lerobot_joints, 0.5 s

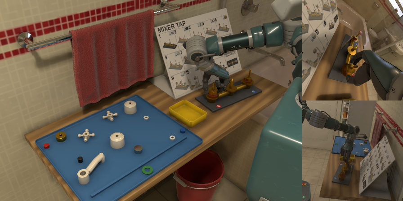R joints 101 72 -117 101 -108 106 -29, 420 -454 68, 0 0 -100, -54 -84 0, 44, tips 15 18 124, 24 76 126, 7 76 125, -10 40 66, -21 39 60. Torso joints 634. Base. Camera 49 486 698, 48 -67 -57, -81 -58 1
{"j1.pos": 100.8, "j2.pos": 71.8, "j3.pos": -116.8, "j4.pos": 101.2, "j5.pos": -107.7, "j6.pos": 105.8, "j7.pos": -28.6, "grip.pos": 46, "thumb_x.pos": 15.0, "thumb_y.pos": 17.6, "thumb_z.pos": 124.3, "index_x.pos": 24.0, "index_y.pos": 76.2, "index_z.pos": 125.5, "middle_x.pos": 6.5, "middle_y.pos": 76.5, "middle_z.pos": 125.0, "ring_x.pos": -9.6, "ring_y.pos": 40.4, "ring_z.pos": 66.0, "little_x.pos": -21.0, "little_y.pos": 38.7, "little_z.pos": 59.8, "t1.pos": 633.5, "forward.pos": 0.0, "left.pos": 0.0, "turn_left.pos": 0.0}

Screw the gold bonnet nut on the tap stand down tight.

{"j1.pos": 102.2, "j2.pos": 83.2, "j3.pos": -117.8, "j4.pos": 115.9, "j5.pos": -129.2, "j6.pos": 92.6, "j7.pos": -61.3, "grip.pos": 46, "thumb_x.pos": 14.6, "thumb_y.pos": 16.8, "thumb_z.pos": 124.5, "index_x.pos": 24.0, "index_y.pos": 76.2, "index_z.pos": 125.5, "middle_x.pos": 6.1, "middle_y.pos": 76.0, "middle_z.pos": 125.0, "ring_x.pos": -9.6, "ring_y.pos": 40.4, "ring_z.pos": 66.1, "little_x.pos": -21.2, "little_y.pos": 39.1, "little_z.pos": 59.1, "t1.pos": 633.5, "forward.pos": 0.0, "left.pos": 0.0, "turn_left.pos": 0.0}
